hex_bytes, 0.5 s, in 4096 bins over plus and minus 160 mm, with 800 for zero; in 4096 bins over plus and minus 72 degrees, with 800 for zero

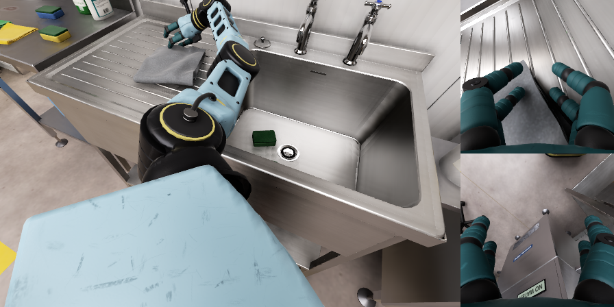R 426 269 -177, 0 100 0, -34 0 94, 112, tips 19 -66 131, 19 66 131, -19 66 131, -19 -66 131. L -208 360 788, -75 58 32, 57 32 75, 34, tips 19 25 132, 19 -25 131, -19 -25 131, -19 25 131. Camera 1302, 0 80 59, 100 0 0

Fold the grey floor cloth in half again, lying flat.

80080080080080080000080080080080080080080080080080080080079682F861800800800B12800800800800800800800800800800800800
